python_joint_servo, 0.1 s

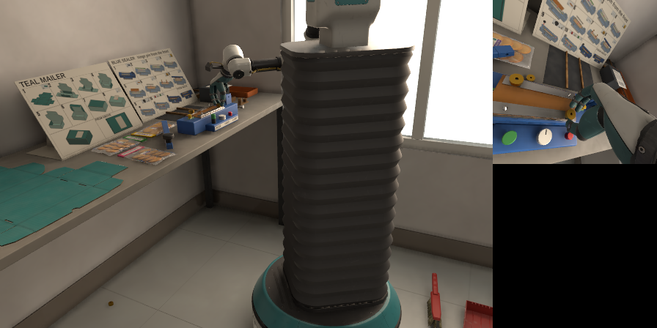R joints -14 27 105 -9 -76 72, 338 -448 866, -1 0 -100, 50 -87 0, 24, tips 15 27 123, 23 67 125, 6 66 124, -10 42 56, -22 42 51. Torso joints 459. Base. Camera 395 1231 1277, -9 -92 -38, -99 11 -5
arm.servo_j([-0.248, 0.480, 1.832, -0.149, -1.329, 1.250])
arm.gripper.move(0.024)
arm.move_thumb(0.015, 0.027, 0.123)
arm.move_index(0.023, 0.067, 0.125)
arm.move_middle(0.006, 0.066, 0.124)
arm.move_ring(-0.010, 0.042, 0.056)
arm.move_little(-0.022, 0.042, 0.051)
torso.move(0.459)
base.move(0.000, 0.000, 0.000)

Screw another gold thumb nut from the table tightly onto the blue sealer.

arm.servo_j([-0.421, 0.699, 1.890, 0.106, -0.967, 0.963])
arm.gripper.move(0.028)
arm.move_thumb(0.015, 0.025, 0.124)
arm.move_index(0.023, 0.068, 0.125)
arm.move_middle(0.006, 0.068, 0.125)
arm.move_ring(-0.010, 0.041, 0.062)
arm.move_little(-0.021, 0.040, 0.056)
